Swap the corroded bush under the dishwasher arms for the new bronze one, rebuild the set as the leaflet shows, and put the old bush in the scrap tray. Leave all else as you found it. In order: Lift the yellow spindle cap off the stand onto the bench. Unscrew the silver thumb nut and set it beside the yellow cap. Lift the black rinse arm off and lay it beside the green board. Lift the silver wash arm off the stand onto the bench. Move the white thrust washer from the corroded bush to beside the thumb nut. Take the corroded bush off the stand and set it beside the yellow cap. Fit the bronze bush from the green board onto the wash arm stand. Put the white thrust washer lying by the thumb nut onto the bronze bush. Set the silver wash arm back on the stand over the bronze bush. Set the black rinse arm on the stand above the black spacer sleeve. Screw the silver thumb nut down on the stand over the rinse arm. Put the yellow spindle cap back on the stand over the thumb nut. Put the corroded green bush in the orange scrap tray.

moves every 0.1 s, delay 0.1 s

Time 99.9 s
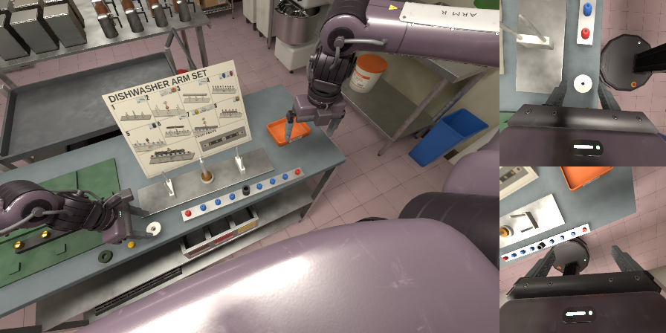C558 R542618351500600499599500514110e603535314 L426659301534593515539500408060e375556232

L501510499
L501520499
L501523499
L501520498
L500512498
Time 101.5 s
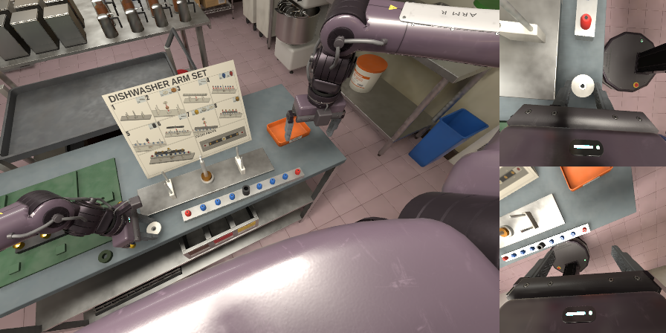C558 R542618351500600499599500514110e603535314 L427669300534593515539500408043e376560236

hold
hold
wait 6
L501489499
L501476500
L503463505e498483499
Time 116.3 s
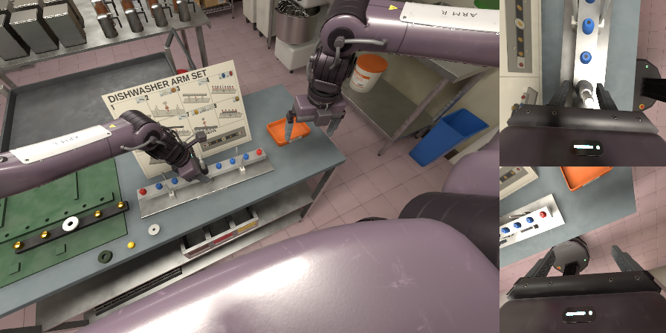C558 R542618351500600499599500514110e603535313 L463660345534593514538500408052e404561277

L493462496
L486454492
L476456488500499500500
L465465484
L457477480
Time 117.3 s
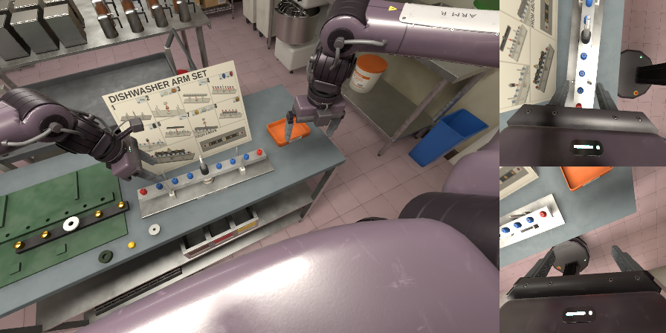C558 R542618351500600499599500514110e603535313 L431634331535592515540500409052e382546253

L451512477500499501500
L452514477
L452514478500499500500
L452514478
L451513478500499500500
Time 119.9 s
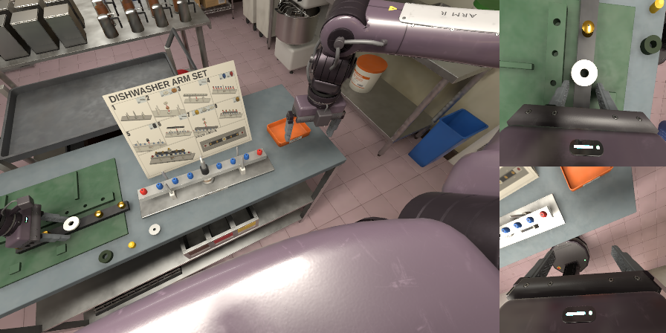C558 R542618351500600499599500514110e603535314 L359670300534593517544500410052e377561239

L501498500500500500460
L501499500500500500460
L501499499500500500460
hold
L501499499500500500460
L501499499500501500468
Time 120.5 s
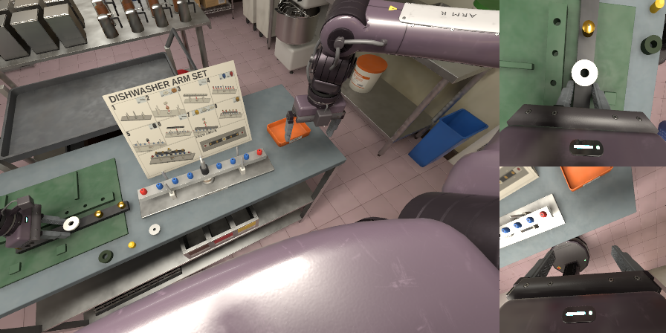C558 R542618351500600499599500514110e603535314 L359669300534593517544500410032e377561239

hold
hold
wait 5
L502499500
L503499500
hold
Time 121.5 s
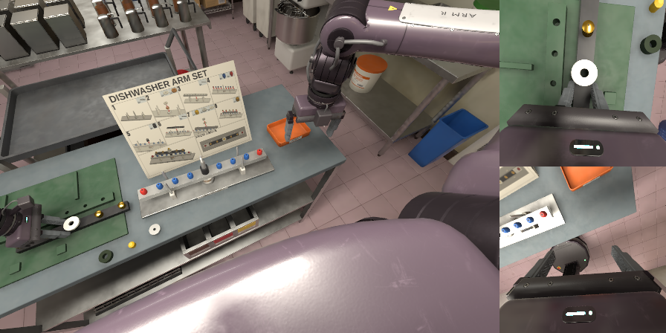C558 R542618351500600499599500514110e603535314 L359669301534593516543500410031e377561239

hold
hold
L501488498
L502475499
L506460501
L512451503
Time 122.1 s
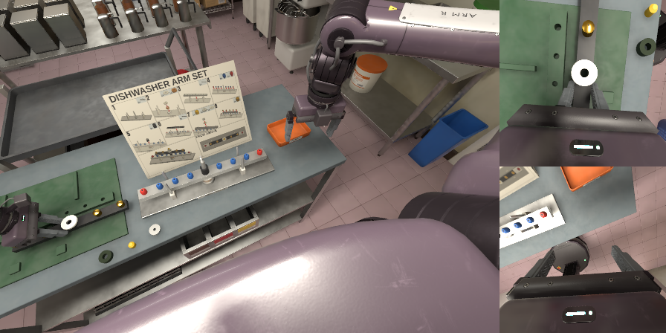C558 R542618351500600499599500514110e604535313 L360665300534593516543500410031e376557237

L521449507e497474488
L529453511
L536460515
L541467518
L544474519500501499500
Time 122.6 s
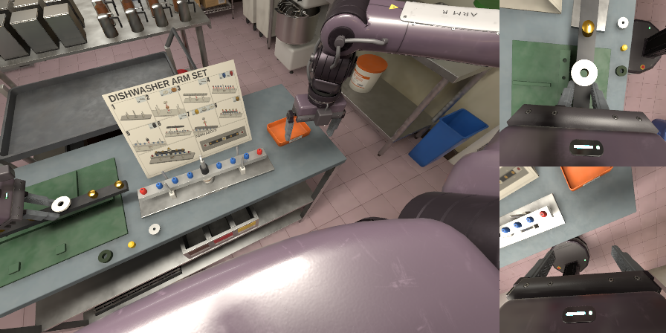C558 R542617351500600500599500514110e603535314 L372640306533593516543500410031e374545229

L546479520
L548484519500501500500
L550487519
L550490519501501499500
L550493519
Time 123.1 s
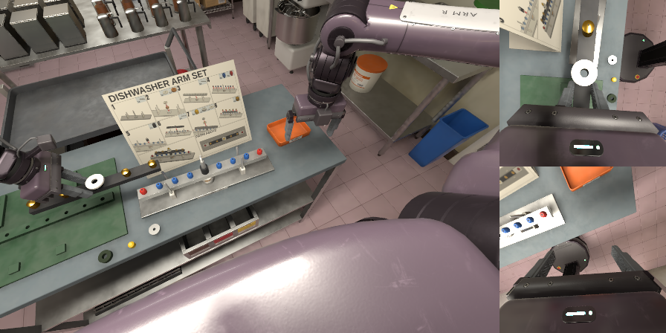C558 R542617351500600499599500514110e603535313 L398629317533593515542500409031e375542234

L550493519501502499500e509496527
L550493519
L549492519
L549492519
L550492519500501500500
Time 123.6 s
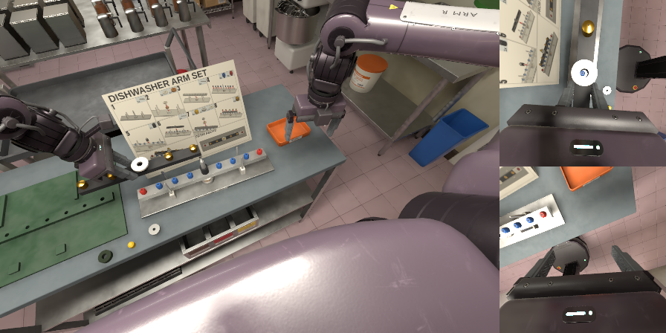C558 R542617351500600499599500514110e603535313 L425626329534593515541500409031e380541248

L550492520
L549494520501501499500
L546499519501501499500
L535509514
L521517508
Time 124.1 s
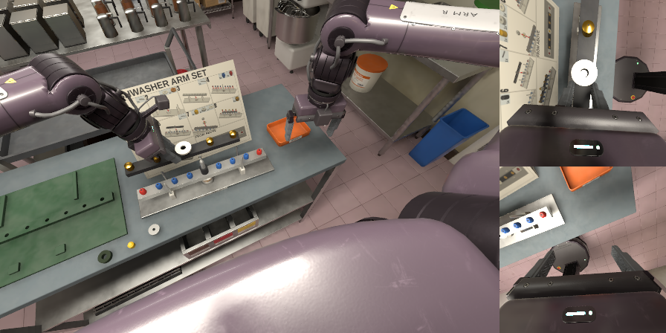C558 R542618351500600499599500514110e603535313 L452624340534593515539500408031e392541267

L509517502
L501512499
L498506498
hold
hold
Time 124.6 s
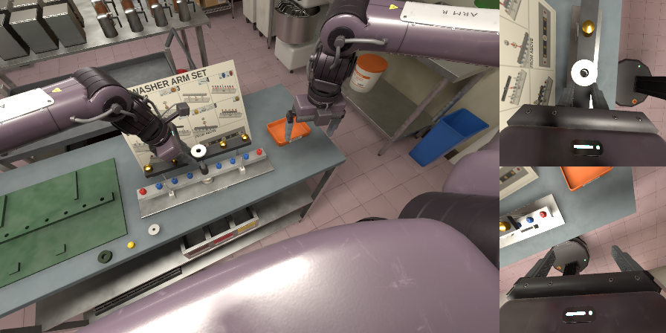C558 R542617351500600499599500514110e603535313 L458632343534593515539500408031e396546271

hold
hold
L499498498
L498498498
L498498498
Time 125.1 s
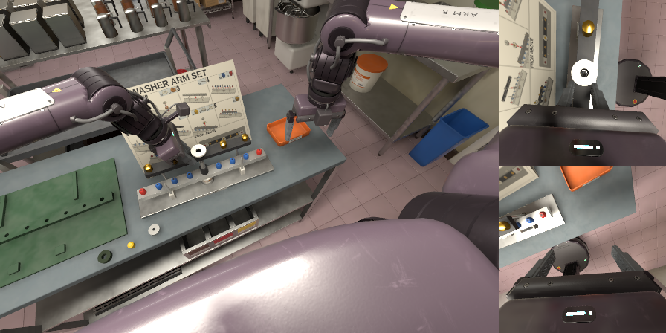C558 R542618351500600499599500514110e603535313 L458632343534593515539500408031e396546271

hold
hold
L499505498
L499513498
L500516498
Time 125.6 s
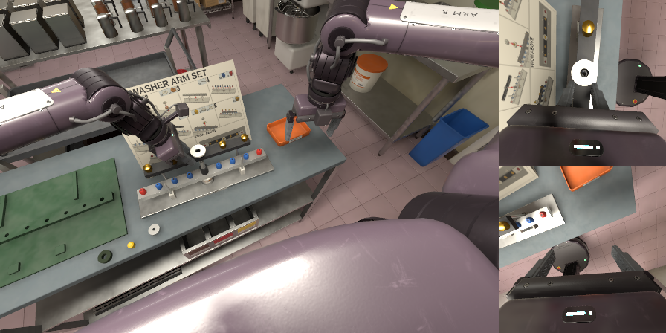C558 R542617351500600499599500514110e603535313 L458633343534593515539500408031e396546271

L500514498
L500508498
hold
hold
L499504498
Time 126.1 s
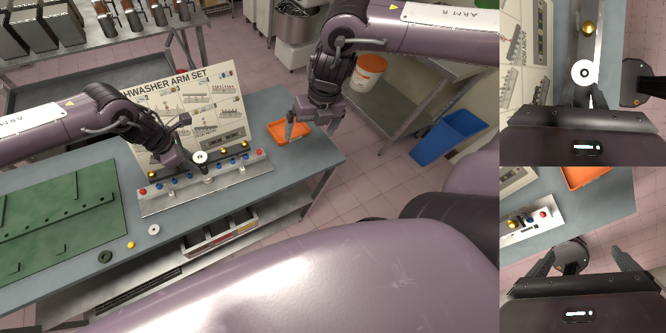C558 R542618351500600499599500514110e603535313 L458640342534593515539500408031e397550272

L499510499
L500513499
L500512498
L499508498
L499504498500500499521
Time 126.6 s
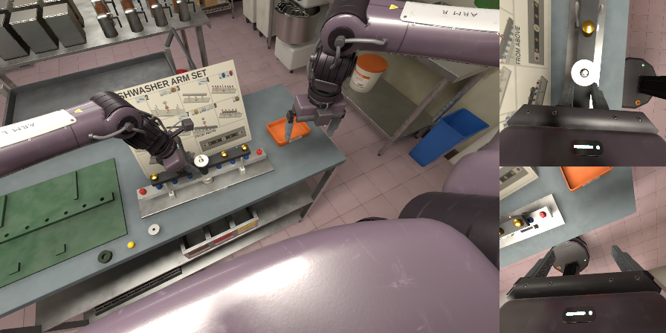C558 R542618351500600499599500514110e603535313 L458646342534593515539500408031e398553272

L500501498
hold
hold
hold
hold
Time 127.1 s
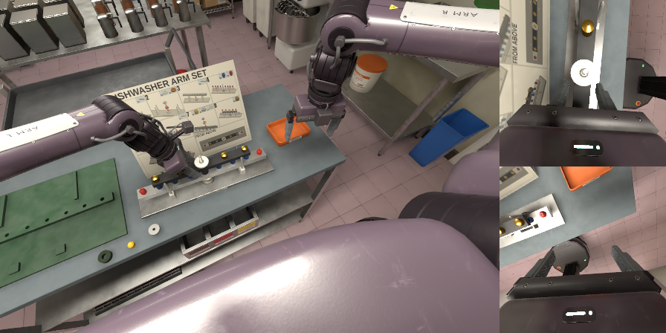C558 R542618351500600499599500514110e603535313 L458647342535593515539500408052e398554273

hold
hold
L500488498
L499475497500499501500
L498466491500495501500e492480493
L497464483499491501494
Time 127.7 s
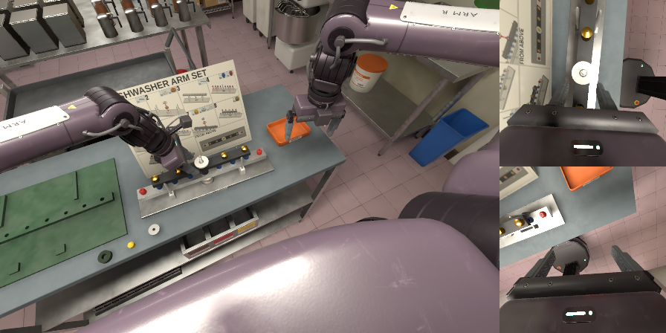C558 R542618351500600499599500514110e603535313 L458640342534593515541500409052e397551272

L495475476498486502500
L494490472498483503500
L494502472497482503504
L494508473497482503500
L493511475497482503500
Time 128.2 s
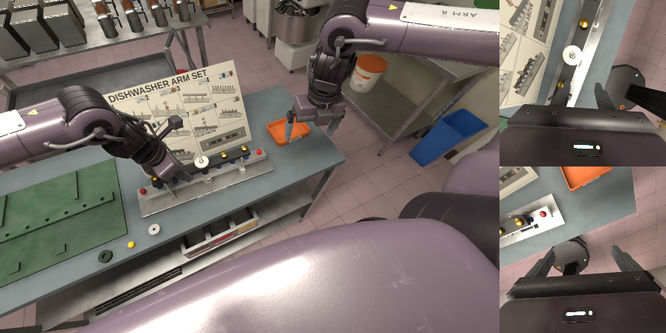C558 R542618351500600499599500514110e603535314 L455633329524595520566499425046e389546264

L492511478497482502500
L490511482496482501500
L488511484496482501500
L487511487496481500500
L487511488496481500500
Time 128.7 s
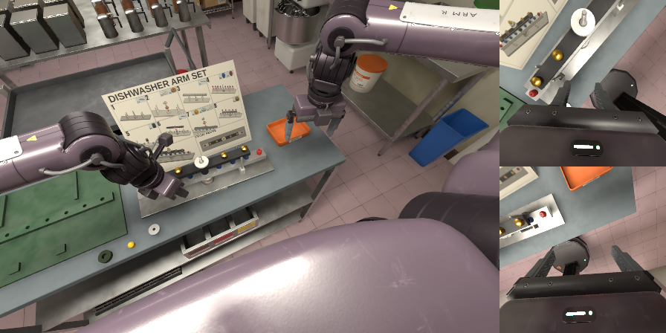C558 R542618351500600499599500514110e603535313 L450639319514597520588497452046e386549260

L487511489496482500500
L487511490496482500500
L487510489496482501500
L487510489496482501500
L487511489496482500500e498504497
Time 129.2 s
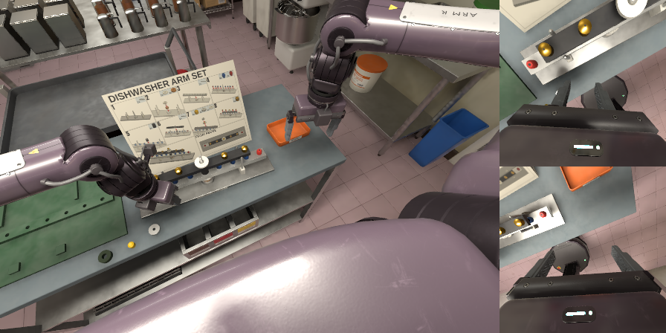C558 R542618351500600499599500514110e603535313 L443645313507598517599495487046e384553257

L486511490496482500500e498504497
L486511490496482500500e498504497
L487511489496482500500
L488510489496482500500
L488511489496482500500
